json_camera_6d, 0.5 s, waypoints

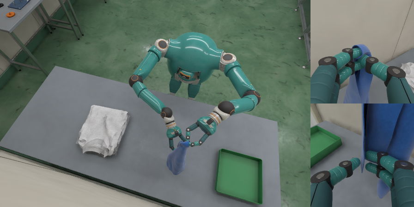R 149 275 1015, 36 93 -2, -92 35 -20, 8, tips 0 -12 143, 12 13 145, -12 13 145. L 142 169 759, -77 62 -14, -62 -69 37, 0, tips 0 1 142, 12 -4 145, -12 -1 144. Base. Camera 1218, 1 -47 -88
{"right": {"position": [0.149, 0.275, 1.015], "rotation": [0.177, -0.084, -0.981, -0.917, 0.347, -0.195], "gripper": 0.008, "thumb": [0.000, -0.012, 0.143], "index": [0.012, 0.013, 0.145], "middle": [-0.012, 0.013, 0.145]}, "left": {"position": [0.142, 0.169, 0.759], "rotation": [-0.131, -0.372, -0.919, -0.623, -0.690, 0.368], "gripper": 0.000, "thumb": [0.000, 0.001, 0.142], "index": [0.012, -0.004, 0.145], "middle": [-0.012, -0.001, 0.144]}, "base": [0.000, 0.000, 0.000]}

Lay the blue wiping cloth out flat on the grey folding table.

{"right": {"position": [0.149, 0.276, 1.015], "rotation": [0.177, -0.084, -0.981, -0.917, 0.347, -0.195], "gripper": 0.004, "thumb": [0.000, -0.010, 0.144], "index": [0.012, 0.010, 0.144], "middle": [-0.012, 0.010, 0.144]}, "left": {"position": [0.142, 0.169, 0.759], "rotation": [-0.130, -0.372, -0.919, -0.624, -0.690, 0.367], "gripper": 0.000, "thumb": [0.000, -0.009, 0.137], "index": [0.012, 0.006, 0.141], "middle": [-0.012, 0.006, 0.141]}, "base": [0.000, 0.000, 0.000]}
